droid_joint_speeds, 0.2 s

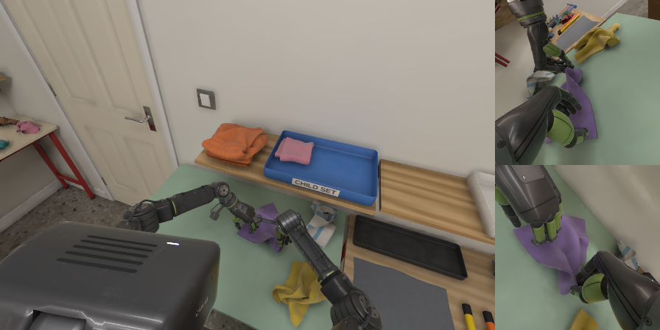R joints 54 19 -65 78 39 -76 42, 546 -67 63, -24 -4 -97, 96 17 -24, 0, tips 13 37 125, 17 51 125, 4 47 125, -13 47 122, -28 49 109. L joints 62 22 -74 54 102 -59 -68, 560 86 46, 0 -1 -100, -9 100 -1, 36, tips 15 -21 124, 21 -72 125, 4 -72 125, -13 -73 122, -27 -75 109. Torso joints 449. Base. Camera 28 -136 923, 69 28 -67, 37 -93 0

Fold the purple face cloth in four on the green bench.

[0.00, 0.00, 0.00, 0.00, 0.00, 0.00, 0.00, 1.00, 0.000, 0.000, 0.000, 0.000, 0.000, 0.000, 0.000, 0.000, 0.000, 0.000, 0.000, 0.000, 0.000, 0.000, 0.000, 0.02, -0.27, 0.05, -0.53, 0.10, -0.33, -0.65, 0.62, 0.000, 0.000, 0.000, 0.000, 0.000, 0.000, 0.000, 0.000, 0.000, 0.000, 0.000, 0.000, 0.000, 0.000, 0.000, 0.000, 0.000, 0.000, 0.00]
